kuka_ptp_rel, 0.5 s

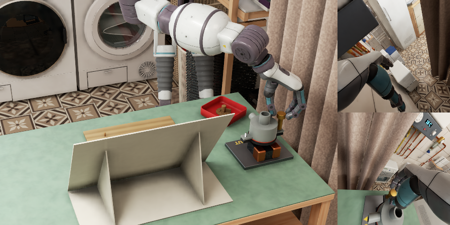R joints 94 9 -77 56 94 -60 -37, 851 156 144, 1 0 -100, 22 97 0, 26, tips 20 35 153, 34 82 155, 9 81 154. L joints 34 46 37 87 49 -95 -27, 572 775 199, 0 0 -100, -100 0 0, 119, tips 21 13 152, 30 -130 154, 6 -130 154. Torso joints 514. Camera 2231 -368 1035, -84 11 -53, 12 99 2

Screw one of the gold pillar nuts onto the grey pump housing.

R: PTP_REL {A1 -0.11, A2 -0.56, A3 0.27, A4 -1.78, A5 1.67, A6 -1.08, A7 -3.74}
R: GRIP(4.1)
R: SET_thumb({thumb_x 1.2, thumb_y 11.8, thumb_z -2.7})
R: SET_index({index_x -0.8, index_y -8.7, index_z -1.6})
R: SET_middle({middle_x 0.0, middle_y -4.9, middle_z -1.2})
L: PTP_REL {A1 -0.07, A2 -0.04, A3 0.02, A4 0.39, A5 -0.04, A6 -0.14, A7 0.20}
